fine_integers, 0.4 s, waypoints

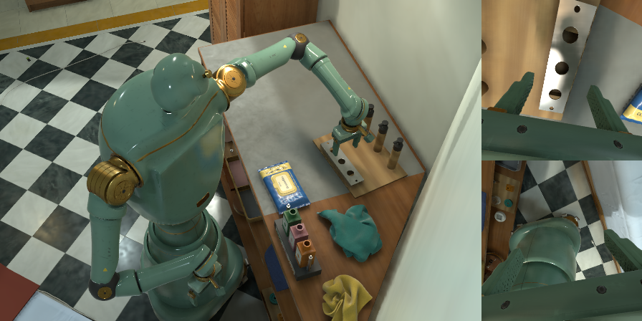R 301 -170 764, 0 0 -100, 0 -100 0, 110. L 381 506 907, 0 -1 -100, -42 -91 1, 74. Base. Camera 873 -654 2423, -39 46 -79, 77 63 -2
30058,-16952,76357,31410,3,-25,11000,38118,50596,90739,30634,-6672,-14,7372,0,0,0

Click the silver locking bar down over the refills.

30053,-16965,76356,31413,2,-15,11000,37966,50670,82774,30630,-6794,19,7371,-4,-7,-1
